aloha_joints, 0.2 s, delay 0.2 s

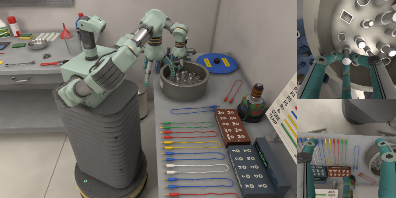R joints 126 12 -79 88 -105 137 123, 383 -8 1163, 0 0 -100, 0 100 0, 142, tips 0 -82 147, 71 41 147, -71 41 147. L joints -10 107 17 121 -107 106 -47, 338 437 949, 0 2 -100, 68 -74 -2, 15, tips 0 16 145, 14 -8 146, -12 -7 145. Torso joints 256. Base. Camera 754 -776 1707, -37 69 -63, 89 45 -2
[-0.174, 1.874, 0.305, 2.106, -1.863, 1.858, -0.816, 0.10, 0.000, 0.016, 0.145, 0.014, -0.008, 0.146, -0.012, -0.007, 0.145, 2.204, 0.218, -1.382, 1.529, -1.840, 2.392, 2.142, 1.00, 0.000, -0.082, 0.147, 0.071, 0.041, 0.147, -0.071, 0.041, 0.147, 0.256, 0.000, 0.000, 0.000]

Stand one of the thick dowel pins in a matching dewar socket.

[-0.186, 1.862, 0.325, 2.109, -1.878, 1.874, -0.818, 0.09, 0.001, -0.007, 0.131, -0.016, 0.012, 0.120, 0.014, 0.007, 0.126, 2.207, 0.218, -1.384, 1.525, -1.839, 2.395, 2.136, 1.00, 0.000, -0.082, 0.147, 0.071, 0.041, 0.147, -0.071, 0.041, 0.147, 0.254, 0.000, 0.000, 0.000]
